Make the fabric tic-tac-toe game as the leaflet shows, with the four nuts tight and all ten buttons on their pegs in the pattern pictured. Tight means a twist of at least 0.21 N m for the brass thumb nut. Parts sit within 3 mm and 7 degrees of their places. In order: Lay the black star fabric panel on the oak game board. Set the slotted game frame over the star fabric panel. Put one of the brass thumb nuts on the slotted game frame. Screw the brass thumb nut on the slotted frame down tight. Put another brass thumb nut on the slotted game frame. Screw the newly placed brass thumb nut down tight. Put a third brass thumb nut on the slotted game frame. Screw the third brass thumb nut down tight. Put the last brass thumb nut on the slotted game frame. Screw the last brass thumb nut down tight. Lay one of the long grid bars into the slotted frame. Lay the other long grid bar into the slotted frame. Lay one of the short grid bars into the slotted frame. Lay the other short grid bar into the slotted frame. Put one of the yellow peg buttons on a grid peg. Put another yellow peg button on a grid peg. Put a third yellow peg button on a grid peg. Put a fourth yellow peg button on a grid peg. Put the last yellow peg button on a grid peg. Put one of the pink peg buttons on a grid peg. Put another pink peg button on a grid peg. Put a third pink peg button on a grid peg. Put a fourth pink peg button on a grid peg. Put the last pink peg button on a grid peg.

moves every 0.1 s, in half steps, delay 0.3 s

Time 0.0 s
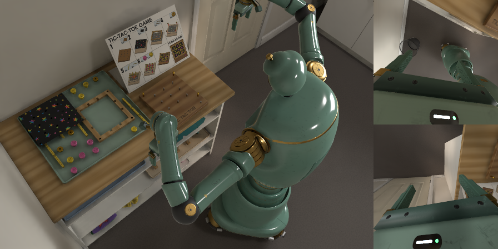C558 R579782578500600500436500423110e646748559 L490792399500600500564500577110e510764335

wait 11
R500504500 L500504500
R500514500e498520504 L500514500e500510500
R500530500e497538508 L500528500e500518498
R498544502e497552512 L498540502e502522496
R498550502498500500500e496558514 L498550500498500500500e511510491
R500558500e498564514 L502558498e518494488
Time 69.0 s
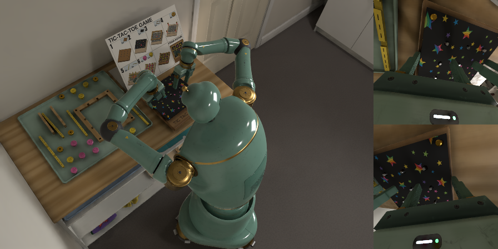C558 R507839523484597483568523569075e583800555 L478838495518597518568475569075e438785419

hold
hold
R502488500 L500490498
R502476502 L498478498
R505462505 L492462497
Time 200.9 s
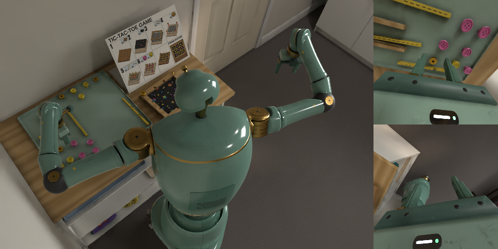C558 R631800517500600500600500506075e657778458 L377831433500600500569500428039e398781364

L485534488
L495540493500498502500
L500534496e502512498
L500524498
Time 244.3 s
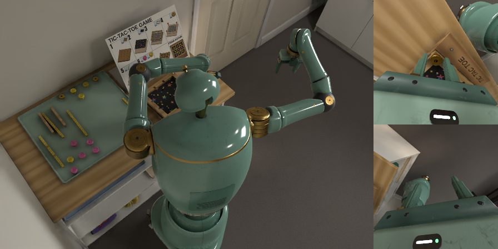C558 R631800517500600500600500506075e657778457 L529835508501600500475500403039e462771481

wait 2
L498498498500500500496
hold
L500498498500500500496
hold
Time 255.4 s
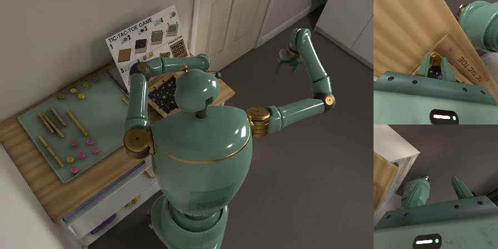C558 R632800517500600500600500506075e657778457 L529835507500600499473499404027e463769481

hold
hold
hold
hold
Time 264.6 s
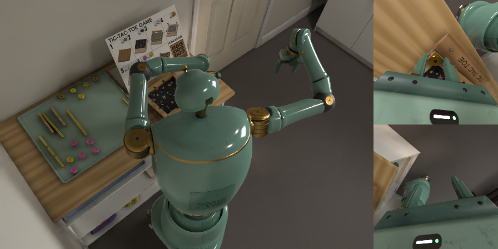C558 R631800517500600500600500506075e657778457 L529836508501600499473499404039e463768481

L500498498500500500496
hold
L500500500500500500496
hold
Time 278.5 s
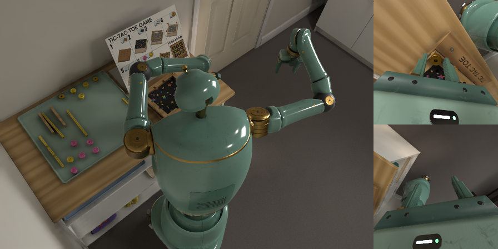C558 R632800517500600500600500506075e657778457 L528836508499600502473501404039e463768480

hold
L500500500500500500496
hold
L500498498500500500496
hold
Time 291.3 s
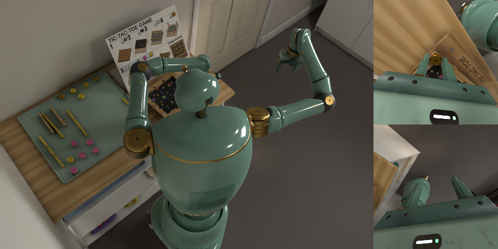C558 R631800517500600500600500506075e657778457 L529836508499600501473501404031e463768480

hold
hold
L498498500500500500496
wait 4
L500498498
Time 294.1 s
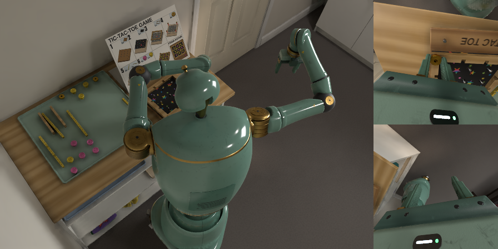C558 R632800517500600500600500506075e657778457 L529836508499600502414500449025e462776481

L500498498500580502500
L500498498500582502500
L498498498500582502500
L498498498500582502500
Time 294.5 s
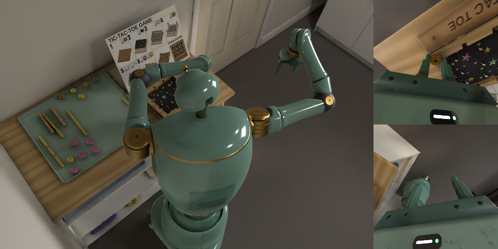C558 R632800517500600500600500506075e657778457 L529836508499600501400499506025e461782481

L498498500500580502500
L500498500500580502500
L500498500500582502500
L500500500500582502500
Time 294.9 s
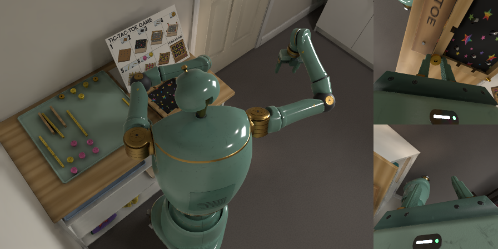C558 R632800517500600500600500506075e657778457 L529836508499600502421498562025e462788481

L498500498500582502500
L498500498500582502500
L500500498498582502500
L500500498498566500500
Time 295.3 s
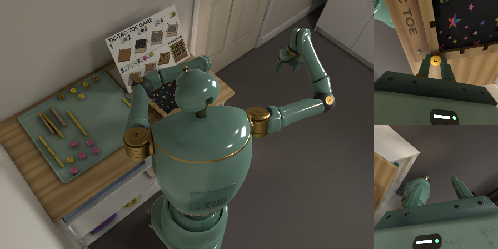C558 R631800517500600500600500506075e657778457 L529836508499600502469498595025e463793480

L500500498500534500496
hold
hold
hold
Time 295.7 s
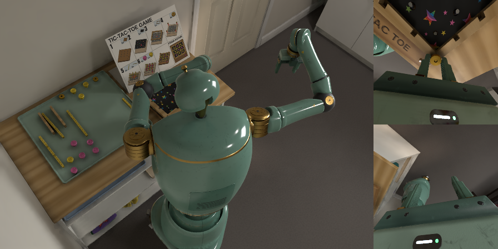C558 R631800517500600500600500506075e657778457 L528836508499600501523499597027e464798479

hold
L500498498500500500514
L500498498500500500513
hold
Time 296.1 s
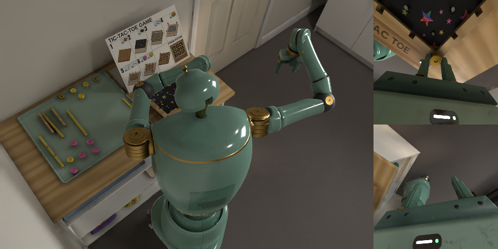C558 R631800517500600500600500506075e657778457 L528836508499600502527498596027e464798479

L500500500
hold
hold
hold
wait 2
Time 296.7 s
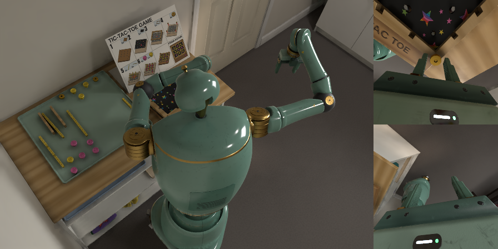C558 R631800517500600500600500506075e657778457 L529836508499600502527498596040e464798479

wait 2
L498498500500486500500
L500498498500462500500
L500498498500444498500
L500498500502436498500
L498500500502436500500
L500498500500436500500
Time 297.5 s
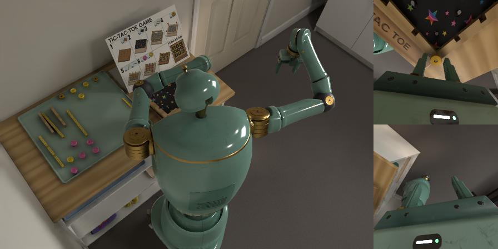C558 R631800517500600500600500506075e657778457 L529836508499600502510499599040e464797480

L500498500500438498500
L500498500500438498500
L500498498500438498500
L500498498500436498500
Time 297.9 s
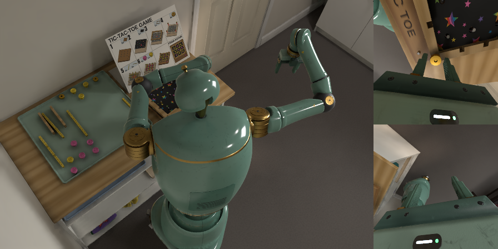C558 R632800517500600500600500506075e657778457 L529836508498600502464498593040e463792481

L500500498502436498500
L498500498502438500500
L500498498500438500500
L500498498500438498500
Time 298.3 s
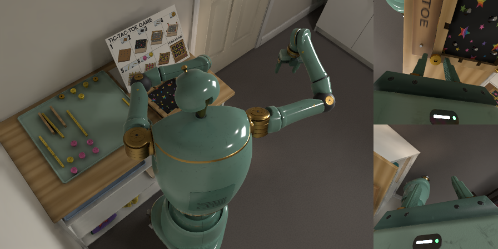C558 R632800517500600500600500506075e657778457 L529836508499600502426498567040e462788481

L500498500500436498500
L500498500500436498500
L500498498500438500500
L500500498500438500500
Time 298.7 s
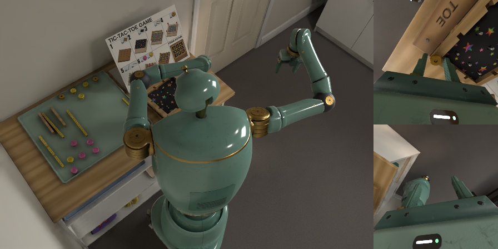C558 R632800517500600500600500506075e657778457 L529836508499600502404498527040e462783481

L500498498500438498500
L500498498500438498500
L500498498500436500500
L500500498500436500500
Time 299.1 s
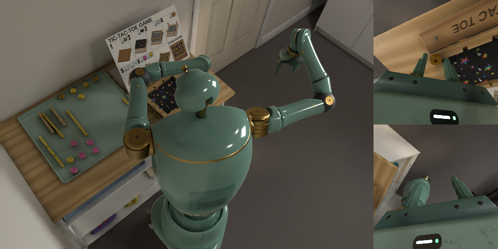C558 R632800517500600500600500506075e657778457 L529836508499600501402499480040e462778481

L500498500502438498500
L500498500502438498500
L498498500500438500500
L500498498500436500500
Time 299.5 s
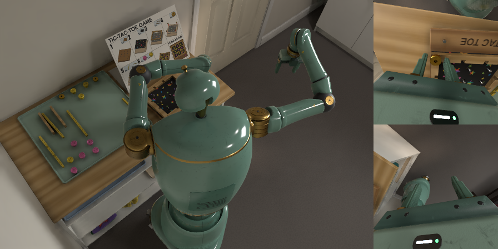C558 R632800517500600500600500506075e657778457 L529836508499600501421500438040e462774481

L500498498500436498500
L498500498500452498500
L498500500500476500500
hold
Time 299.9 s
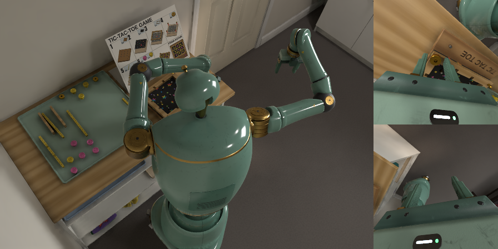C558 R632800517500600500600500506075e657778457 L529836508499600501457501410040e463769481

L500498500
hold
hold
hold
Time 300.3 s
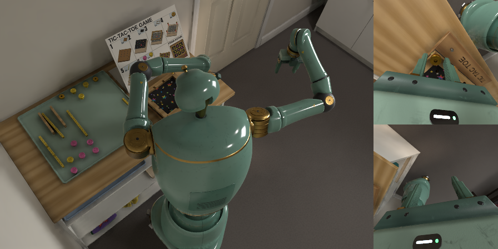C558 R632800517500600500600500506075e657778457 L529836508499600501473501404040e463767480

hold
L500498498500500500496
hold
L500500498500500500496
hold
L500500500500500500496
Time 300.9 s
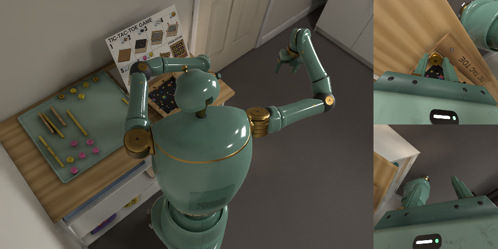C558 R631800517500600500600500506075e657778457 L529836508499600501473501404036e463767480

hold
L498498498500500500496
hold
hold
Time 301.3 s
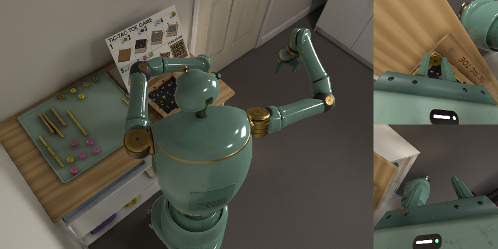C558 R631800517500600500600500506075e657778457 L529836508499600501473501404028e463767480

L500498498
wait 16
L500498500500518500500
L500498500500550500500
L498498500500574500500
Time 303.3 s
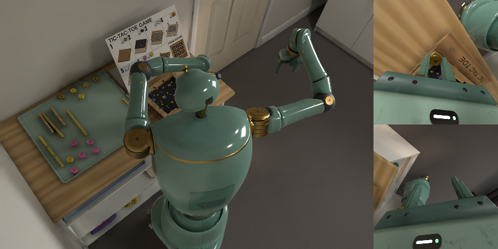C558 R631800517500600500600500506075e657778457 L529836508499600501473501404027e463767480

L498500500500582502500
L500500498500580502496
L500500498500580502500
L500500498500570500506
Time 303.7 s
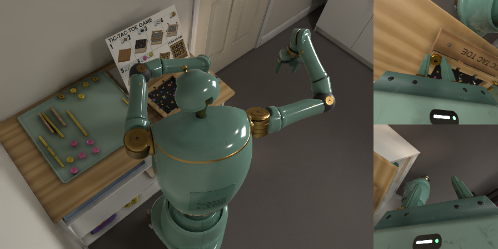C558 R631800517500600500600500506075e657778457 L529836508499600501438500421026e462771481

L500500500500550500500
L500500500500534500500
L500500498500528502500
L500500498500528500500
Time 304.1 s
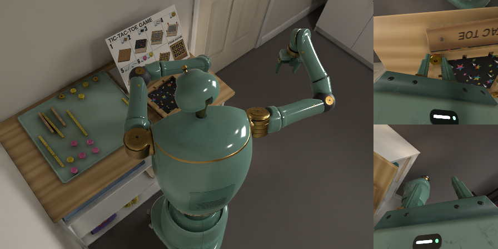C558 R631800517500600500600500506075e657778457 L529836508499600501407500463027e462777481

L500500498500528500500
L500500500500526500506
L500498500500526500500
L500498500500528500500
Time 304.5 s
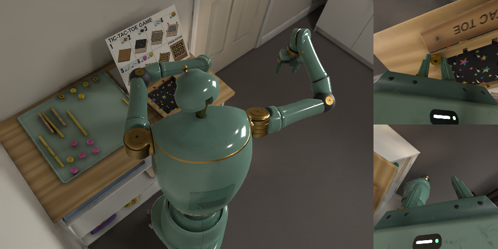C558 R632800517500600500600500506075e657778457 L529836508499600501401499484026e462779481

L500500498500528500500
L500500498500528502500
L500500498500528502500
L500498500500528500506
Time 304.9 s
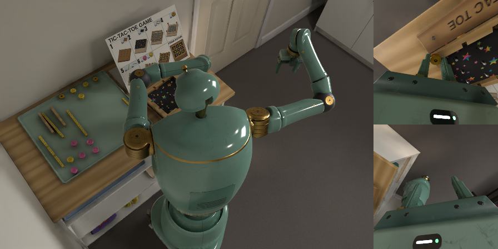C558 R631800517500600500600500506075e657778457 L529836508499600501400499503026e461781481

L500498500500528500500
L500498498500528500500
L500498498500528500500
L500498498500528500500
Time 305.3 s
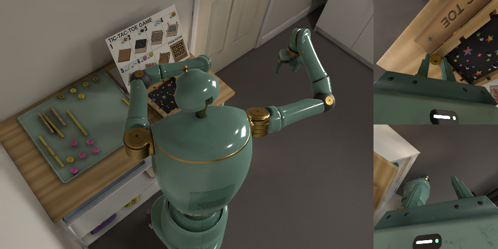C558 R631800517500600500600500506075e657778457 L529836508499600501403498522027e462783481

L500500500500528500500
L500500498500540500500
L500500498500560502500
L500498498500574502500
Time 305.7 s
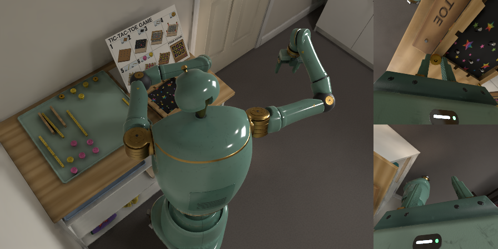C558 R631800517500600500600500506075e657778457 L529836508499600502409498542027e462785481

L500498500500580502506
L500500500500584502506
L498500500500584502500
L498500500500570502506
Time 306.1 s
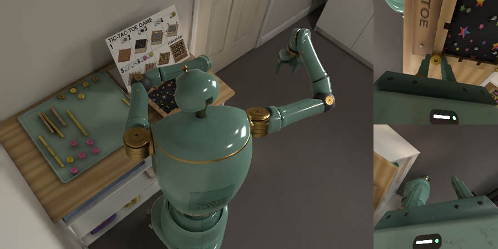C558 R631800517500600500600500506075e657778457 L529836508499600502436498577027e462788481

L498500500500548500500
L500500500500532500506
L500500500500528500500
L500500500500528502500
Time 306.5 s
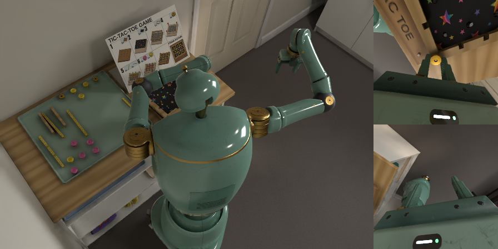C558 R632800517500600500600500506075e657778457 L529836508499600502485498599026e463794480

L498500500500528502500
L498500498500528500500
L500498498500528500500
L500498498500528500506
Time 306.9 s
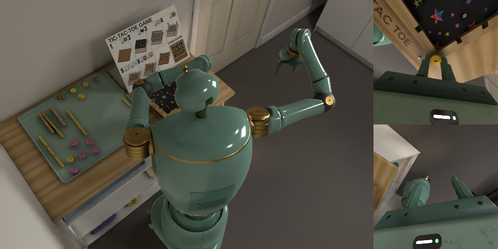C558 R632800517500600500600500506075e657778457 L529836508499600502505498600027e464796480

L500498498500522500500
L500498498500512500500
hold
hold
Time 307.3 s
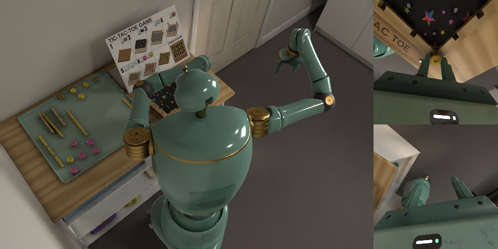C558 R632800517500600500600500506075e657778457 L529836508499600502525498597027e464797480

hold
hold
L500498498500500500515
L500498498500500500513
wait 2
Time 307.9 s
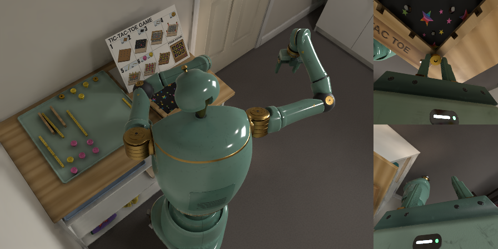C558 R631800517500600500600500506075e657778457 L529836508499600502528499596027e464798480

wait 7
L500500500500486500500
L500500500500462500500
L500498500500444498500
L500498500502436498500
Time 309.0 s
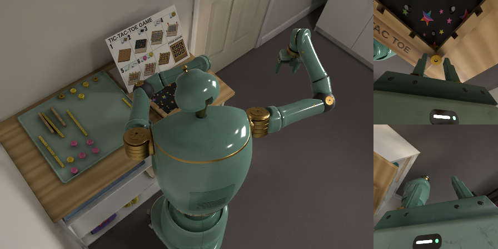C558 R631800517500600500600500506075e657778457 L529835508499600502528499596040e464798480

L498498498502436500500
L498498498500438500500
L500498500500438498500
L500500500500436498500
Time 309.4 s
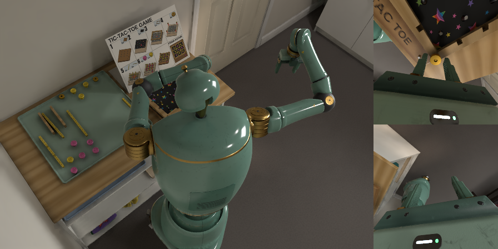C558 R631800517500600500600500506075e657778457 L529836508499600502492498600040e463794480

L500498500500436498500
L500498498500438498500
L500498498502438500500
L500500498500438500500
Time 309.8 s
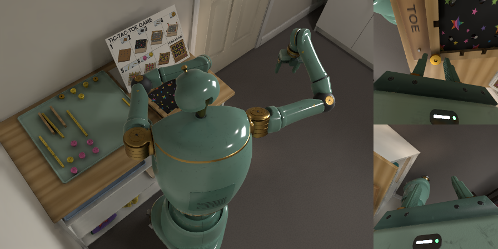C558 R631800517500600500600500506075e657778457 L529836508499600502448498585040e462789481

L500498498500438498500
L500498498500436498500
L500498498502436500500
L500500500500438500500
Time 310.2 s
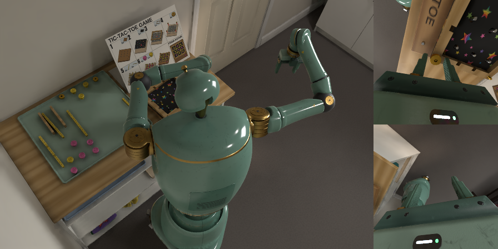C558 R631800517500600500600500506075e657778457 L529836508499600502415498553040e462785481

L500498500500438498500
L498498500500438498500
L498498498502438498500
L500500498500438500500
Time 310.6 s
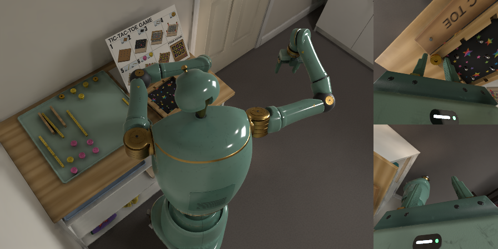C558 R632800517500600500600500506075e657778457 L529836508499600502400498509040e462780481

L500498498500436500500
L500498498500436498500
L500498498500438498500
L500498500500438500500
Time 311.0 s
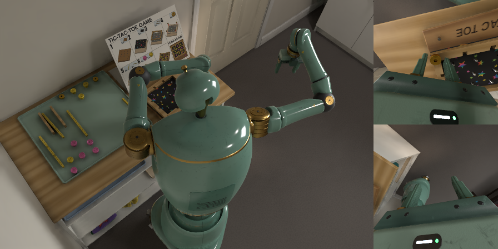C558 R631800517500600500600500506075e657778457 L529836508499600501407500464040e462776481

L500500500500438500500
L500498500500436498500
L498498500500436498500
L498498500502452500500
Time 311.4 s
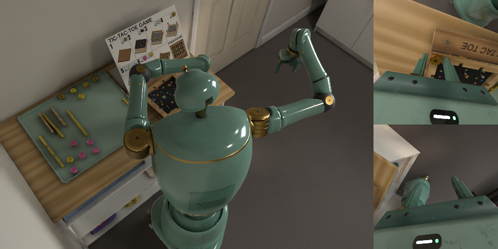C558 R631800517500600500600500506075e657778457 L529836508499600501433500426040e462771481

L500500498500476500500
hold
L498498498500500500500
L498498498
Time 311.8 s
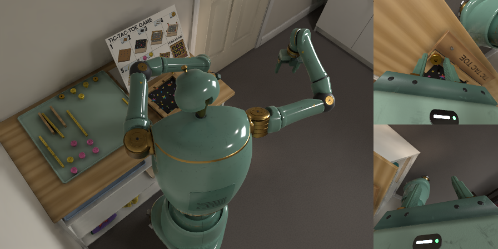C558 R631800517500600500600500506075e657778457 L529836508499600501470501405040e463767480

hold
hold
hold
L500500500500500500496
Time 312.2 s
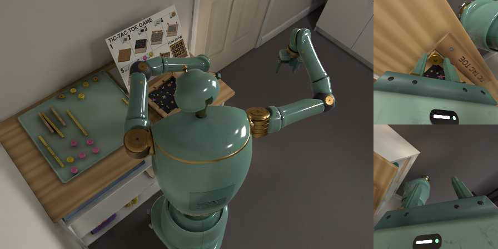C558 R631800517500600500600500506075e657778457 L529835508499600501473501404040e463767480

hold
L500498498500500500496
L500498498
L500498498500500500496
hold
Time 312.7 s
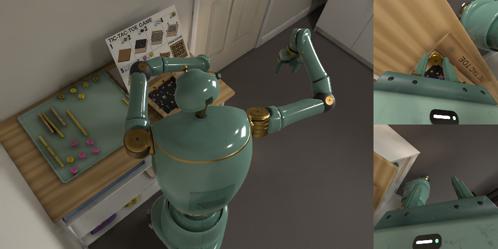C558 R632800517500600500600500506075e657778457 L529836508499600501473501404032e463767480

L500500500500500500496
hold
hold
hold
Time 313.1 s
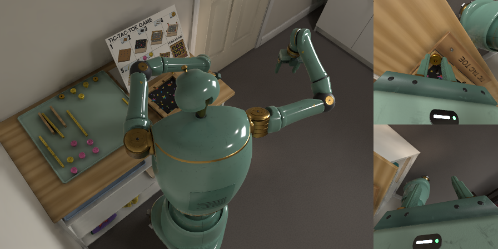C558 R632800517500600500600500506075e657778457 L529836508499600501473501404027e463767480

L498500498500500500496
hold
hold
hold
L500498500
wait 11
L500498498500518500500
L500498498500550500500
L500500498500574502500
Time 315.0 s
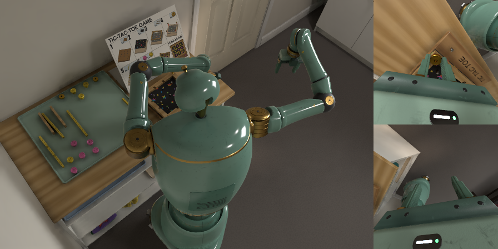C558 R632800517500600500600500506075e657778457 L529836508499600501473501404027e463767480

L498500500500582502500
L500500500500582500500
L500500500500582500496
L500500498500570502500
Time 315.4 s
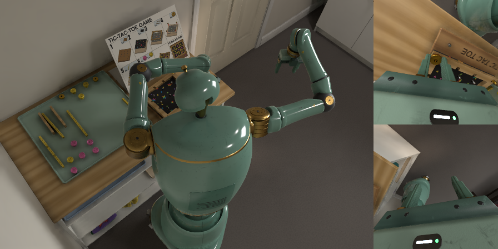C558 R631800517500600500600500506075e657778457 L529835508499600501438500421026e463770481

L500500498500548502500
L500500498500534500500
L500500498500528500506
L500500498500526500500
